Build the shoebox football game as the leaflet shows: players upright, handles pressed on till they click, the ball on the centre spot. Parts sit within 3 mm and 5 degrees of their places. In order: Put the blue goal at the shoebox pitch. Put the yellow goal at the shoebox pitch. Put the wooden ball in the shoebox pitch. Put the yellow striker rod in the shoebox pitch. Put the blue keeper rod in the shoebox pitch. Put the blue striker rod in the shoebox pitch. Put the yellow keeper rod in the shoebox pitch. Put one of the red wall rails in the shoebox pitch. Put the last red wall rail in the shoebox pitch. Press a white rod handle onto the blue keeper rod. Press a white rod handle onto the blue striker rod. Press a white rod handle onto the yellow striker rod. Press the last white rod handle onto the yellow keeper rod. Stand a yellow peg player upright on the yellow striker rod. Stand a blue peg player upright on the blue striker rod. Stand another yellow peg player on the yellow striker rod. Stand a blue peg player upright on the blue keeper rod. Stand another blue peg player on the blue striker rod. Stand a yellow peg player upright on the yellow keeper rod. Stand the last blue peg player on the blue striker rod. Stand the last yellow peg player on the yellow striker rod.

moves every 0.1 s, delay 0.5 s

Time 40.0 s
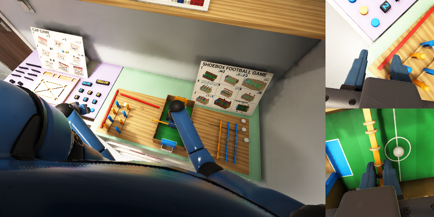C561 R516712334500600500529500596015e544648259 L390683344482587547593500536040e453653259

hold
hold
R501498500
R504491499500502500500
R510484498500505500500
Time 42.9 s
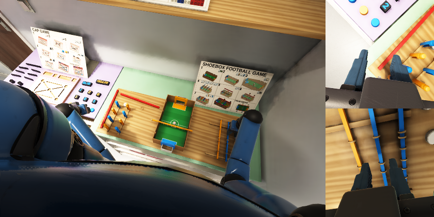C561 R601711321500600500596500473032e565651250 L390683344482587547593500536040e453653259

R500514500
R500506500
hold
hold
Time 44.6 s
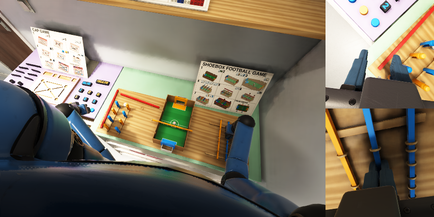C561 R601725321500600500596500473007e566650252 L390683344482587547593500536040e452653259

R447475495500530501500
R446477495499530501500
R444483495499530501500
R443489495500532501500
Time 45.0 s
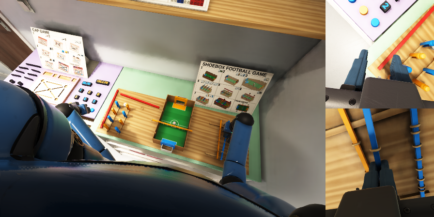C561 R593716321501600500592500460007e562652247 L390682344482587547593500536040e452653259

R441494495500533501500
R440497495500533501500
R440498494500533501500
R441499495500533501500
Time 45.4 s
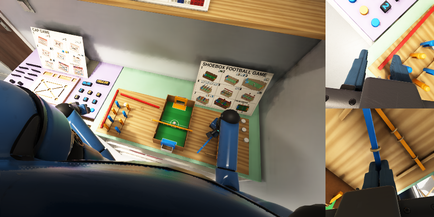C561 R571705319501600500566500425007e557653240 L390683344482587547593500536040e453653259

R447503495500529501500
R456506496500524501500
R472508498500516501500
R487509499500508501500
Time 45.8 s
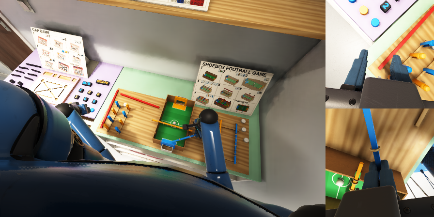C561 R545702316501600500522500403007e554653238 L390682344482587547593500536040e452653259

R496506500
R499502500
hold
hold
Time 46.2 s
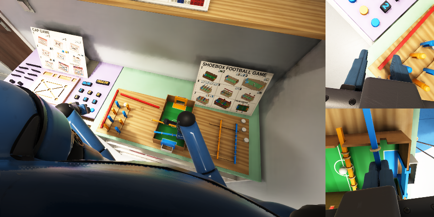C561 R522702314501600500479500402007e552653240 L390683344482587547593500536040e453653259

R499504500
R498509500
R499514500
R500517500
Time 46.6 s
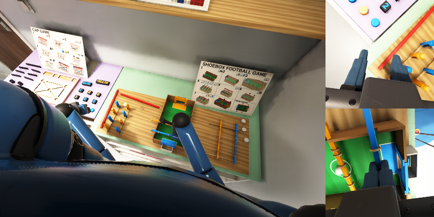C561 R519705314500600500472500404007e551653241 L390682344482587547593500536040e452653259

R500514500500501500500
R500508500
R500503500
hold
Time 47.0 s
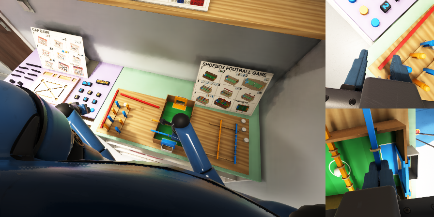C561 R519707314500600500472500404007e551653241 L390683344482587547593500536040e453653259

hold
R500500500500500500525
hold
hold
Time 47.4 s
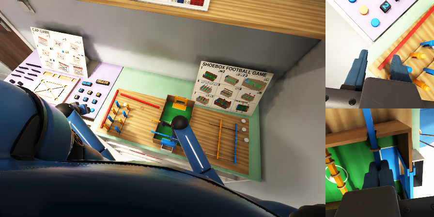C561 R518713314500600500471500404007e551653241 L390682344482587547593500536040e452653259

hold
hold
hold
R500498500
R501492500500499500500
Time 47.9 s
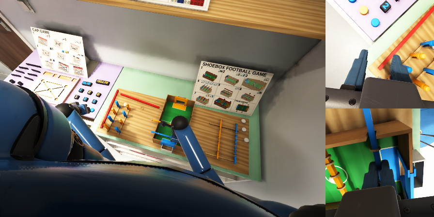C561 R518713314500600500471500404015e551653241 L390683344482587547593500536040e452653259

R505485499500497500500
R518478498500491500500
R531476498500485500500
R545484498500478500500
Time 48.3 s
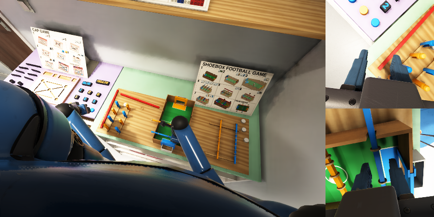C561 R518713314500600500471500404032e551653241 L390683344482587547593500536040e452653259

R555493497500473500500
R559499496500471499500
R559502497500471499500
R560504497500471499500
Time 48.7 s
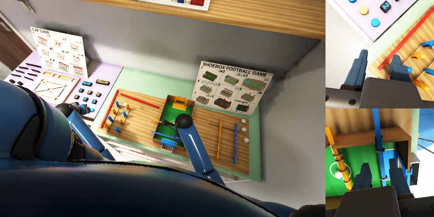C561 R524706314500600500481500402032e552653239 L390683344482587547593500536040e453653259

R560504497500470499500
R560504496500470499500
R560504497500470499500
R561504497500470499500
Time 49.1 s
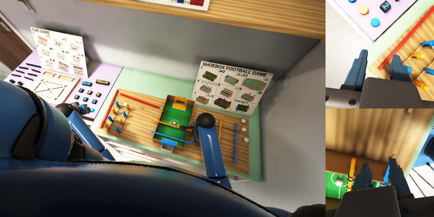C561 R547703312499600500521500402032e555653234 L390682344482587547593500536040e452653259

R561504497500471499500
R559504497500471499500
R556503497500472498500
R544502497500479498500
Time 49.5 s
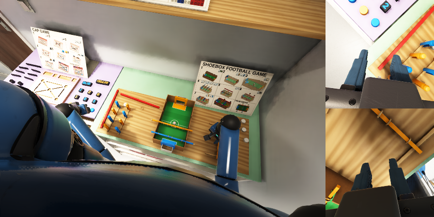C561 R574704311499600500562501421032e556653233 L390683344482587547593500536040e453653259

R530502498500486499500
R515501499500493499500
hold
hold
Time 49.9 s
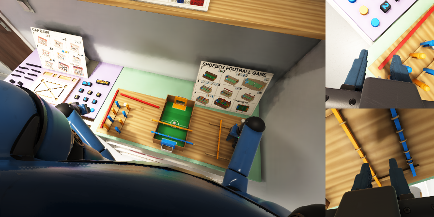C561 R600706310499600500590501456032e560653240 L390682344482587547593500536040e452653259

hold
hold
hold
R501506501500499500504
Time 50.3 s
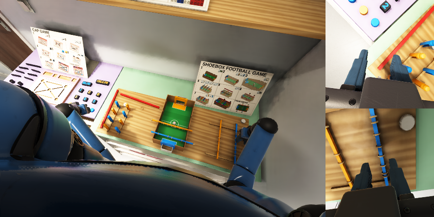C561 R611707309500600500596500473032e564652244 L390682344482587547593500536040e452653259

R501514501
R501523500
R501530500
R500530500
R500526500
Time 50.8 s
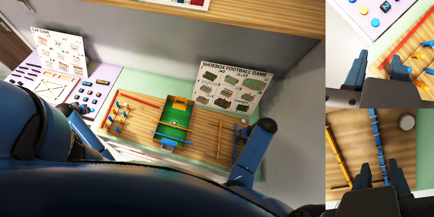C561 R611707309500600500596500473032e564652244 L390683344482587547593500536040e452653259

R500518500500499500500
R500510500
R500504500
hold
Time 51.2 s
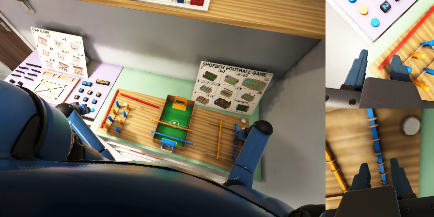C561 R611717310500600500596500474036e565652245 L390683344482587547593500536040e453653259

hold
R500500499500500500464
hold
R500500500
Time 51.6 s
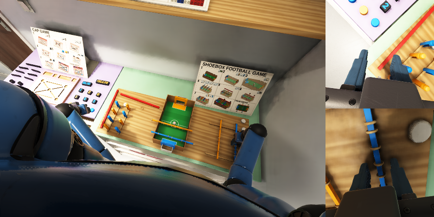C561 R611725310500600500597500474036e565652246 L390682344482587547593500536040e452653259

hold
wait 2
R500498500
R498492501500501500500
R494486503500503500500
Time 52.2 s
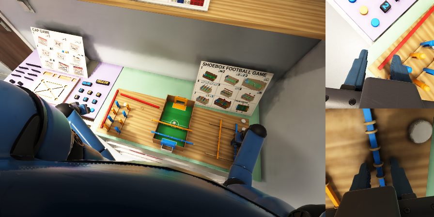C561 R611726310500600500597500474032e565652246 L390683344482587547593500536040e452653259

R482479509500509500500
R469475515500516500500
R458476520500521500500
R452479524500525501500
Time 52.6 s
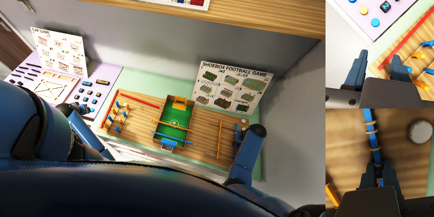C561 R611725310500600500597500474015e565652246 L390683344482587547593500536040e452653259

R449480525500526501500
R448480526500526501500
R448481526500527501500
R448482526500527501500
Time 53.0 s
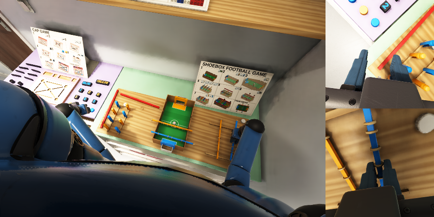C561 R603717314501600500592500461015e563652245 L390682344482587547593500536040e452653259

R447487526500527501500
R446492527501527500500
R446496528501528500500
R446498528500528501500
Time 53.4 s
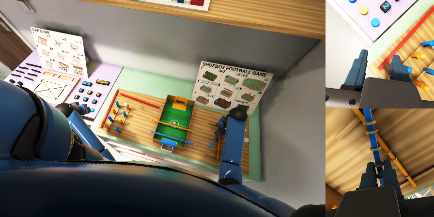C561 R581708324501600500571499429015e560652247 L390683344482587547593500536040e453653259

R445498528500528501500
R446499527501528501500
R451502525501525501500
R458505521500521501500
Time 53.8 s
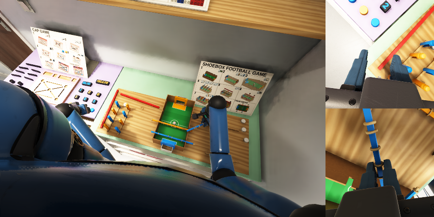C561 R558702335501600500536500407015e556650256 L390682344482587547593500536040e452653259

R473507513500514500500
R488508506501507500500
R497506502
hold
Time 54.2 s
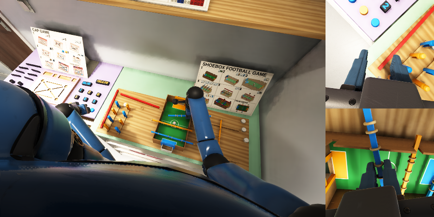C561 R534701347500600500494500400015e548645268 L390683344482587547593500536040e452653259

hold
hold
R500504501
R500510501
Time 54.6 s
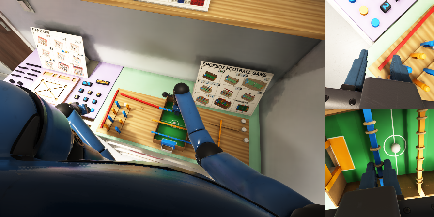C561 R521704353501600500472500404015e543640276 L390683343482587547593500536040e453653259

R500515500
R500517500
R500513500
R500507500
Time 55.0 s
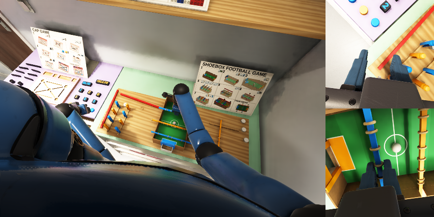C561 R521705353500600500472500404015e542640276 L390682344482587547593500536040e452653259

R500503500
hold
hold
R500499500500500500517
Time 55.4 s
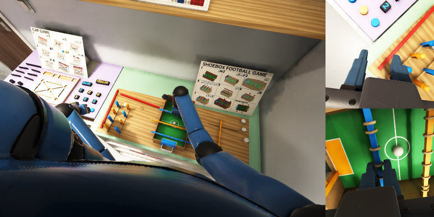C561 R521711353500600500472500404015e542640277 L390683344482587547593500536040e452653259

hold
hold
hold
hold
hold
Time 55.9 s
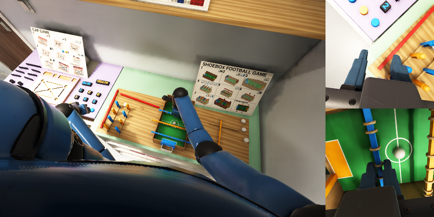C561 R521713353500600500472500404015e542640278 L390683344482587547593500536040e453653259

R501499499
R503493498500498500500
R507487497500495500500
R518481492500488500500
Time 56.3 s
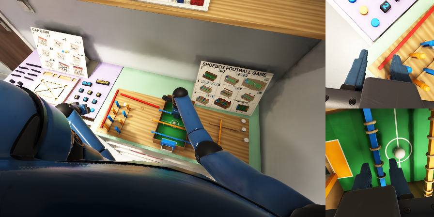C561 R521713353500600500472500404032e542640278 L390683344482587547593500536040e452653259

R530478487500480500500
R540483482500473500500
R547490479499468500500
R550496478499466500500
R551501478500466499500
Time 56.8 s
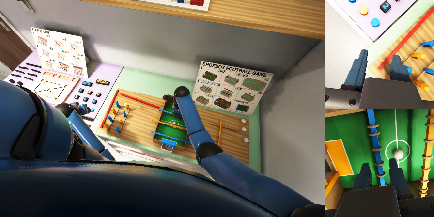C561 R524709352500600500478500403032e543641276 L390683344482587547593500536040e453653259

R551505478500466499500
R551508478499466499500
R550510478499466500500
R549511478500466500500
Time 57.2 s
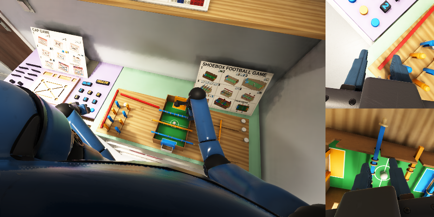C561 R542702345500600500520500402032e550646266 L390682344482587547593500536040e452653259

R549511479500467499500
R546510480500470499500
R534508485500477499500
R522506490500484499500
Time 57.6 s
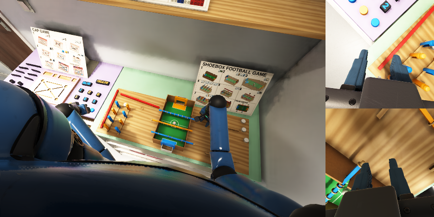C561 R564705335500600500566500425032e557650257 L390683344482587547593500536040e452653259

R511502496500492499500
R503500499
hold
R500500500
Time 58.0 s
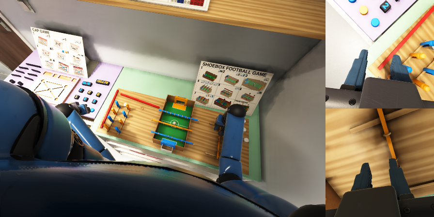C561 R585709326499600500593501463032e561651250 L390682344482587547593500536040e452653259

R500501500500500500504
R500509500
R501518500
R501526500
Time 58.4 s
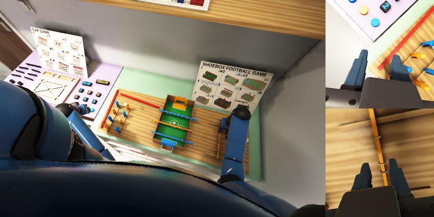C561 R589710325500600500596500473032e562651249 L390683344482587547593500536040e452653259

R500530500500499500500
R500524499
R500514499500500500500
R500506500
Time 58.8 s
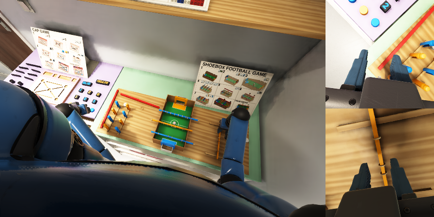C561 R589713325500600500596500473036e562651249 L390682344482587547593500536040e452653259

hold
hold
hold
hold
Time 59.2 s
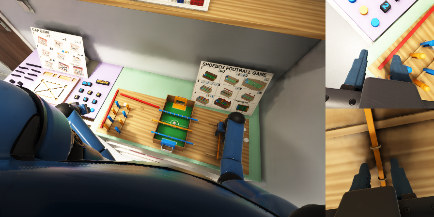C561 R589724324500600500597500474036e562651251 L390683344482587547593500536040e452653259

R500500500500500500464
hold
hold
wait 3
R499496500
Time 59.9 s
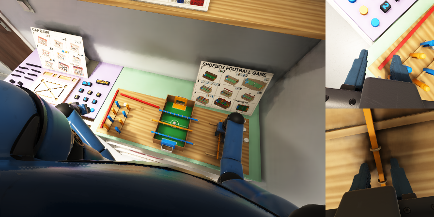C561 R589725325500600500597500474036e562651251 L390683344482587547593500536040e452653259

R498488501500499500500
R490480507500494500500
R478472515500486500500
R468468522500480500500
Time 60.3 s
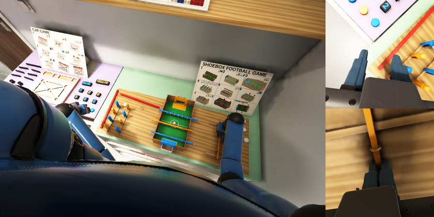C561 R589725325500600500597500474007e562651251 L390683344482587547593500536040e452653259

R461468528500475500500
R457471531500473500500
R455476531499472501500
R454482532499471501500
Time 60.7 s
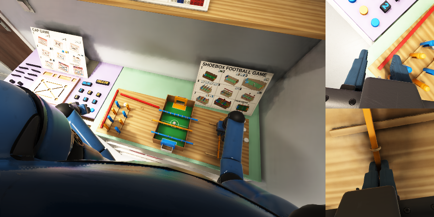C561 R587721326500600500598500478007e562651251 L390682344482587547593500536040e452653259

R452490534500470501500
R450495535501469500500
R450497535501469500500
R450498535500469501500
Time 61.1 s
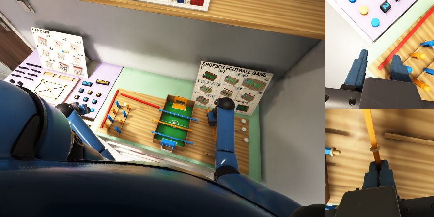C561 R571707338501600501599499514007e559649258 L390683344482587547593500536040e453653259

R450498536500468501500
R454500533501471500500
R461503527501476500500
R469505522501481501500
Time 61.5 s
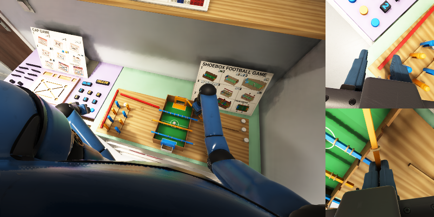C561 R549702352501600500582500557007e553643272 L390682344482587547593500536040e452653259

R481507514501488501500
R492508506500494500500
R498505502
hold
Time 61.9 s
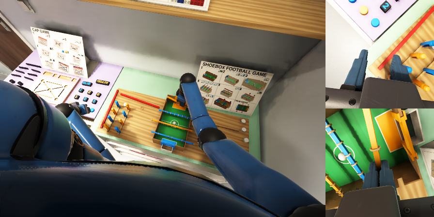C561 R528701367501600499547500588007e543631290 L390683344482587547593500536040e453653259

hold
hold
hold
Re502510495 L500499500
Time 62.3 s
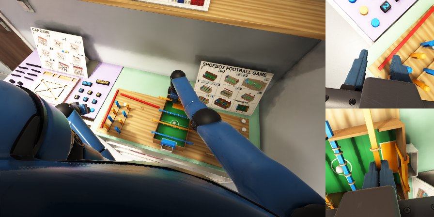C561 R518705374500600500528500596007e537617301 L390683344482587547593500536040e453653259

R501499500e503519492 Le498509502
Re503523492 Le497512503
R500499500e502522493 Le497514504
R500500500e501521495 Le496514504
R500501500e501516496 L500500500e497511503
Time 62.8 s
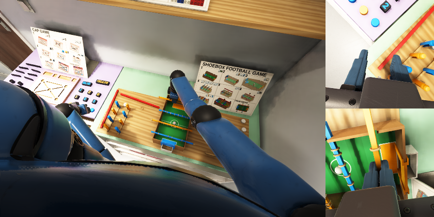C561 R518705374500600500528500596007e536616302 L390683344482587547593500536040e452653259

Re501508498
hold
hold
hold
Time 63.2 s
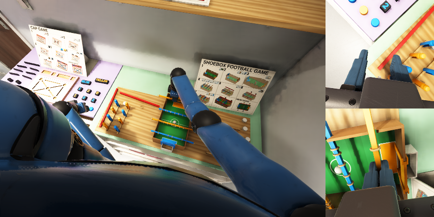C561 R518700374500600500528500596007e537620299 L390677344482587547593500536040e451653260

hold
R500504499
R500509499501500501500
R500514499
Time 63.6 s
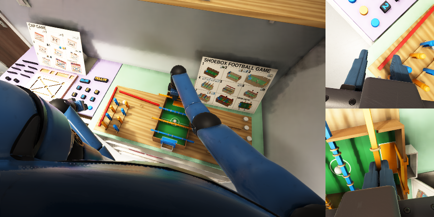C561 R518696374500600500528500596007e538621298 L390674344482587547593500536040e451653261

R500518499
R500514500
R500507500
R500503500
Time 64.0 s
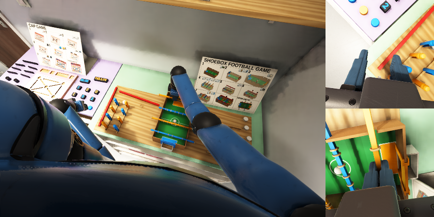C561 R518698374500600500528500596007e538621298 L390674344482587547593500536040e451653261

hold
hold
R500500500500500500525 L500500500500500500496
hold
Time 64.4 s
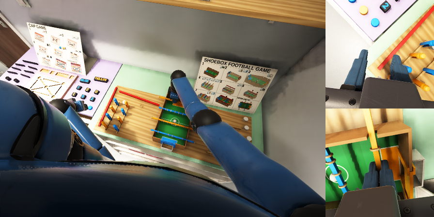C561 R518704374499600501528500596007e537619300 L390674344482587547593500536040e451653261

hold
L500499500500500500506
hold
hold
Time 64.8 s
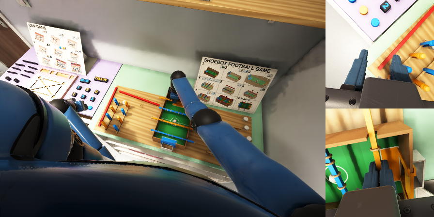C561 R518705374500600501528500596007e537619300 L390674344482587547593500536040e451653261

hold
hold
R500498500500501500500 L500502500499501500500
R502493499 L503509500496504499500
